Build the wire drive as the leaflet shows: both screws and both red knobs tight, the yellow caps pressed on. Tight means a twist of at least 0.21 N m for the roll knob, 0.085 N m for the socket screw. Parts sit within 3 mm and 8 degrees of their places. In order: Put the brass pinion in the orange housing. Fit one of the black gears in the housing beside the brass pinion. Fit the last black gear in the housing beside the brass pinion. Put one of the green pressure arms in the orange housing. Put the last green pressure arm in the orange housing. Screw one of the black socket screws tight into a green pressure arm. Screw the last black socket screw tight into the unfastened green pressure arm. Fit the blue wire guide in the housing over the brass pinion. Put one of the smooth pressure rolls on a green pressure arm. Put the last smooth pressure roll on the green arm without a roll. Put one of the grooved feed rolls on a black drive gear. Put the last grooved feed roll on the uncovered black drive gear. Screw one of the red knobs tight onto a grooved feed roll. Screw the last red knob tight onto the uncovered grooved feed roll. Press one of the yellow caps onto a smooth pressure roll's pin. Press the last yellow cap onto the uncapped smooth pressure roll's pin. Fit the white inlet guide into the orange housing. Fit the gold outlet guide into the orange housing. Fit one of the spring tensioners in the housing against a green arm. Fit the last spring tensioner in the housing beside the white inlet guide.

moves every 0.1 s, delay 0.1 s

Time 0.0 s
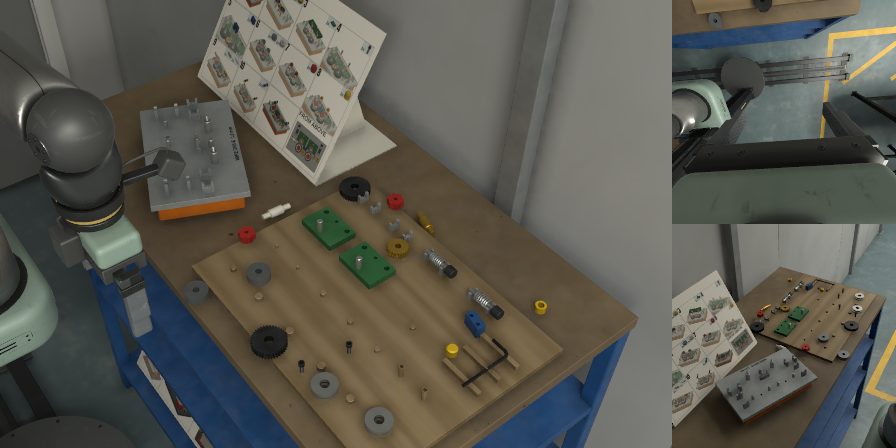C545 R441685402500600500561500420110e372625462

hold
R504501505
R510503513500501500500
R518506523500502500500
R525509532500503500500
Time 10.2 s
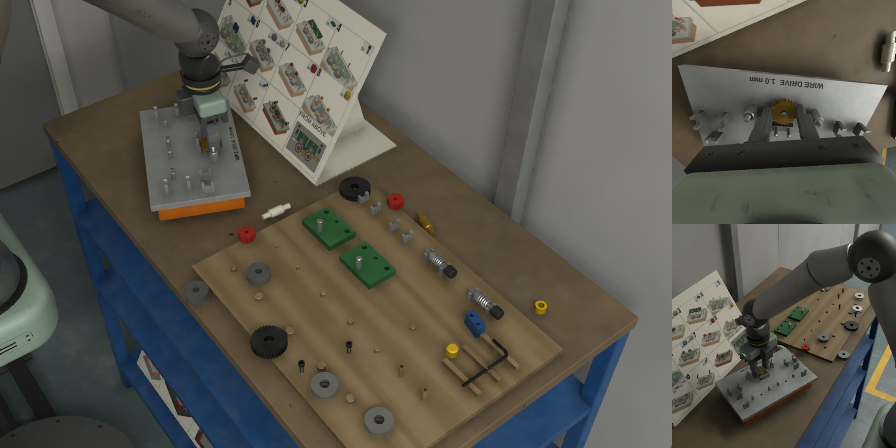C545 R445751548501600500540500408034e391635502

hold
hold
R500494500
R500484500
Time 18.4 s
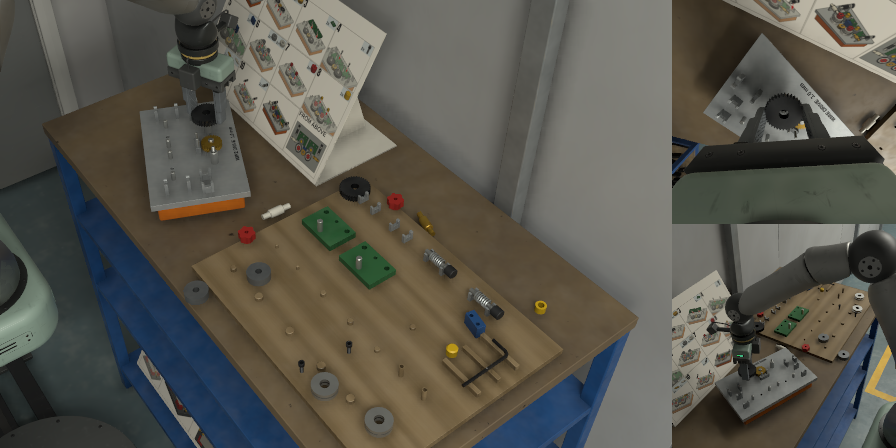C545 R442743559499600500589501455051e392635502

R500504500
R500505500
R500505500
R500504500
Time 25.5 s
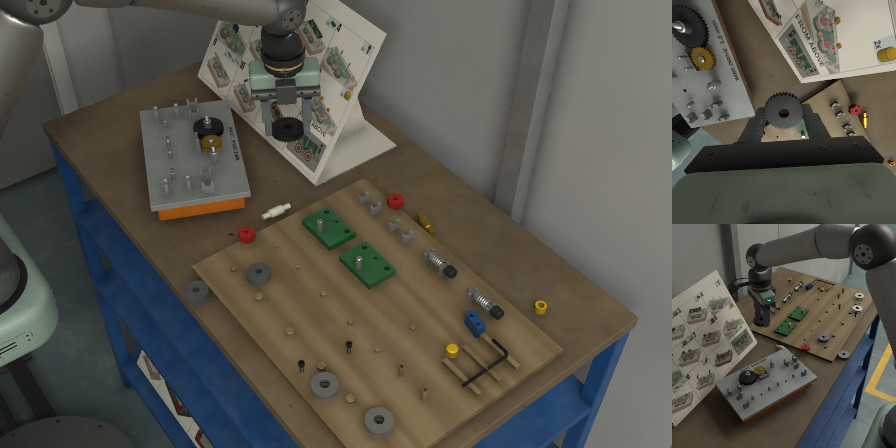C545 R475728533501600500600499507052e402636490

R446497508500511501500
R447502507500510500500
R455513506500508500500
R467524505500506501500
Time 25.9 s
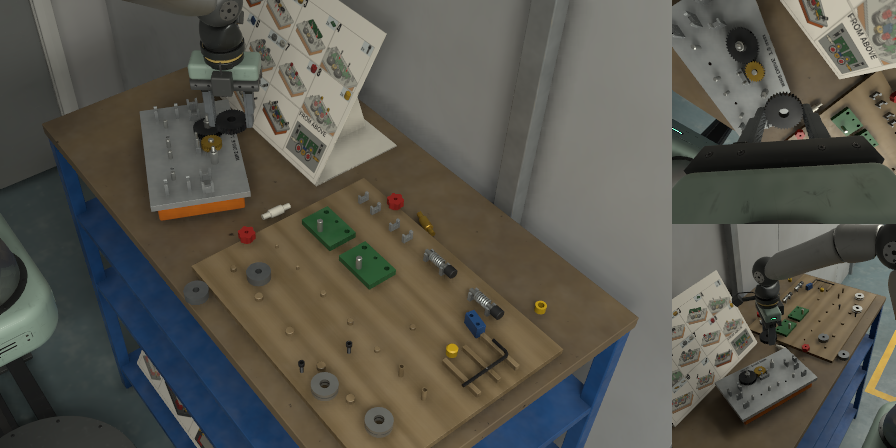C545 R452730536501600500600499492052e388629488

R482527503500504501500
R492522501
R498512500
hold
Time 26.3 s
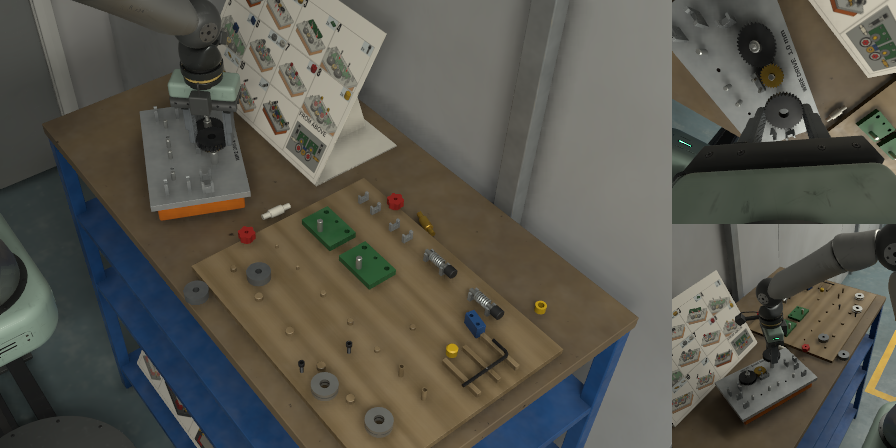C545 R447740536500600500599500488052e389630490

hold
hold
R500500500
R500502500
R500504500
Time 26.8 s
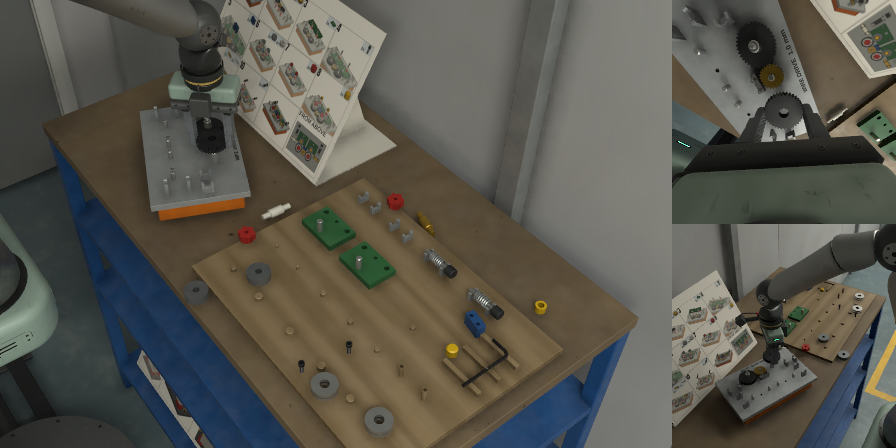C545 R447740536500600500599500488052e389630490

R501505500
R500505500
R500505500
R500505500
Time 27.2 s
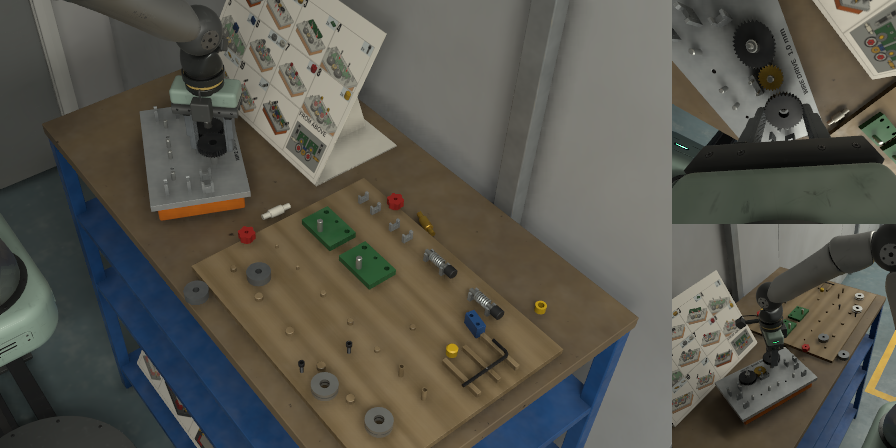C545 R448743536500600500599500488052e390631491

R500505500
R500504500
R500504500
R500505500
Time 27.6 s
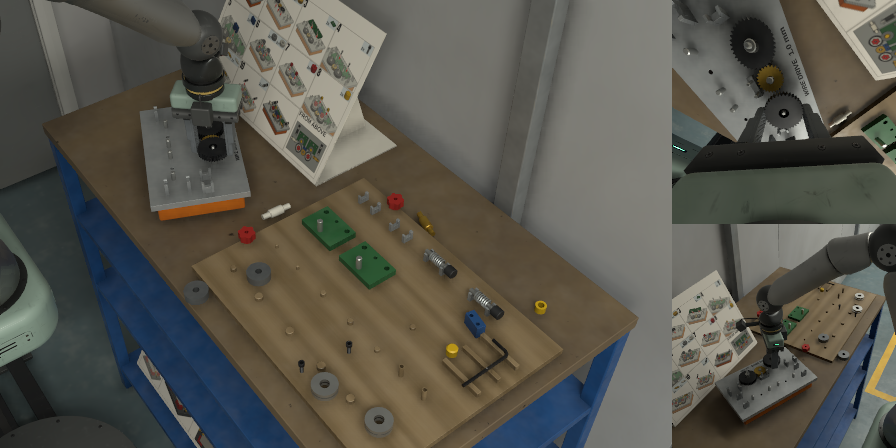C545 R447745536500600500599500488052e391631491

R500505500
R500505500
R500505500
R500505500
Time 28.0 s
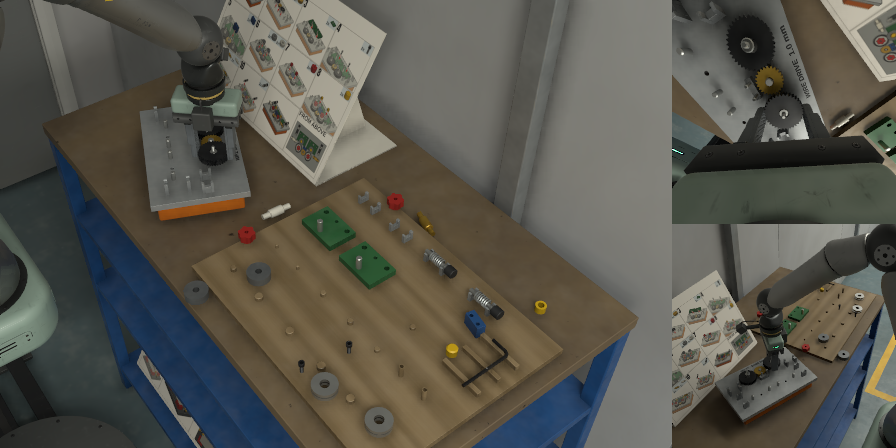C545 R448748536500600500599500488052e392632492

R500505500
R500505500
R500505500
R500504500
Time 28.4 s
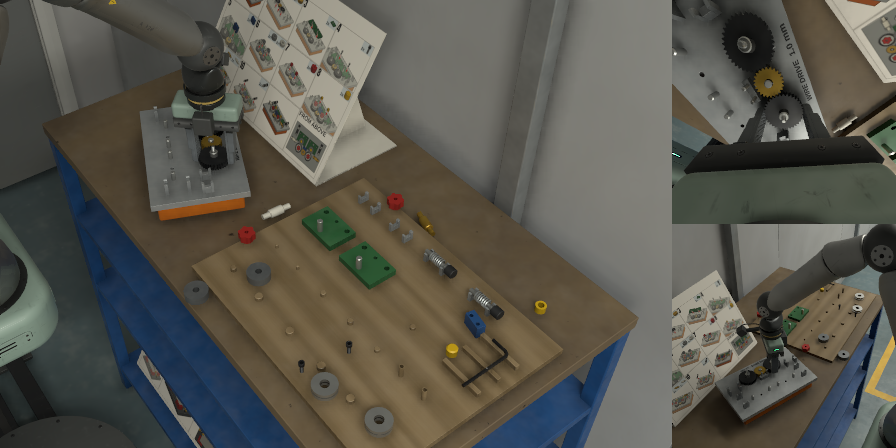C545 R447750536500600500599500488052e393633493

R501502500
hold
hold
R500501500500500500510
R500501500500500500509
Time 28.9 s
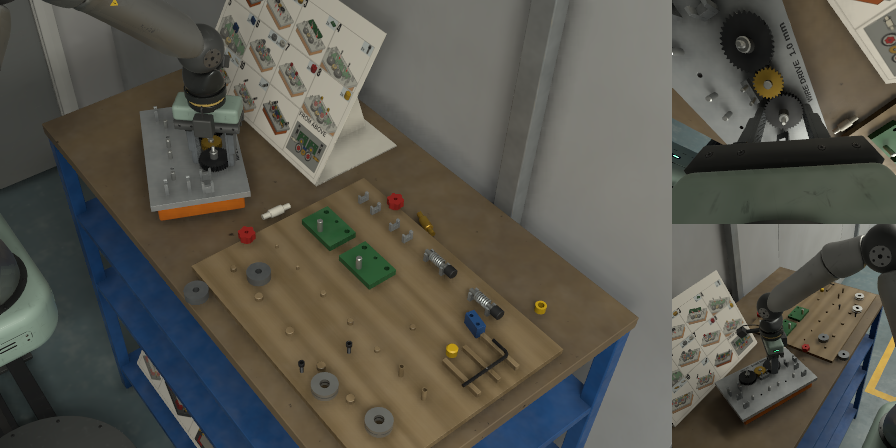C545 R448750536500600500599500488052e394633493

hold
hold
R500495500
R501485500
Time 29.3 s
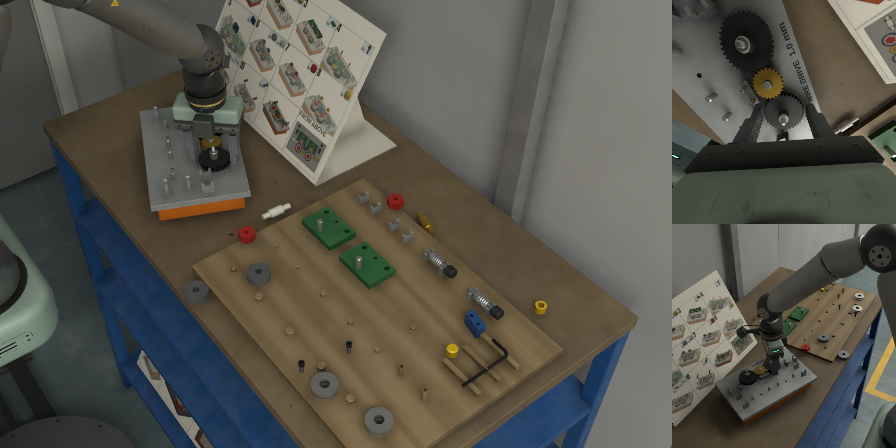C545 R448751536500600500599500488062e393633493

R505476496500504500500
R512472489500510500500
R521476481500516500500
R528486474500521500500
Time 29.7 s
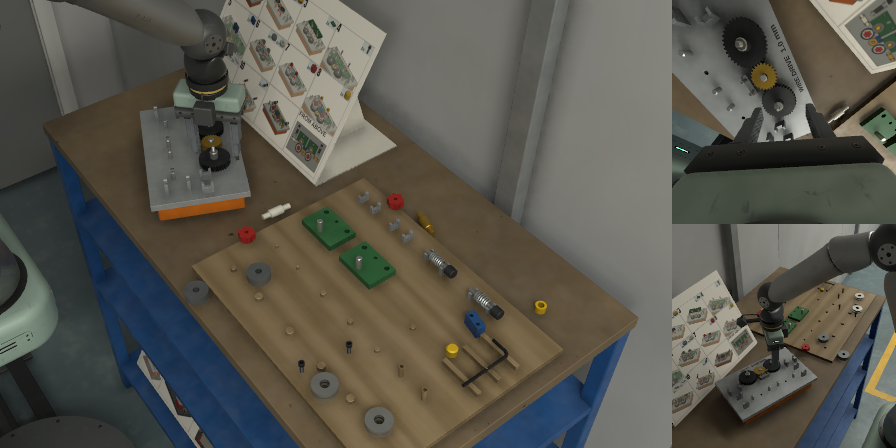C545 R451740533501600500598499478061e390631489

R533494469500525500463
R536498467500528500500
R537499466500529500500
R538501466500529500500
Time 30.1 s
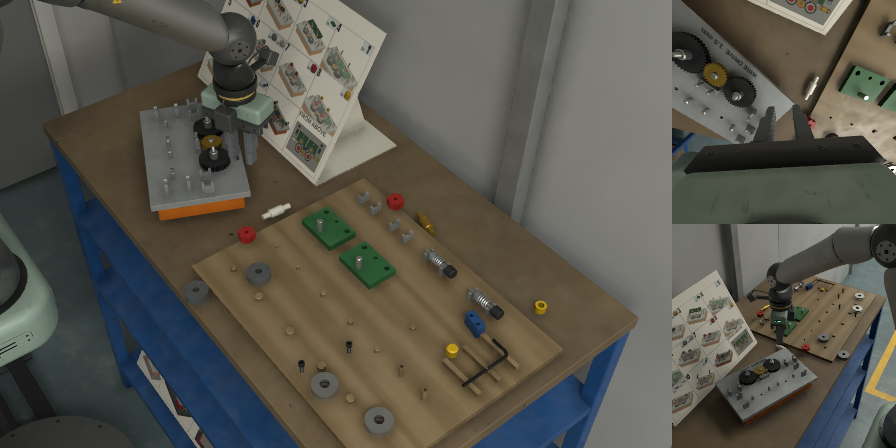C545 R466737520500600500582500442024e396633488

R538502466500529500500
R537503465500529500500
R537504465500529500500
R537506466500528500500
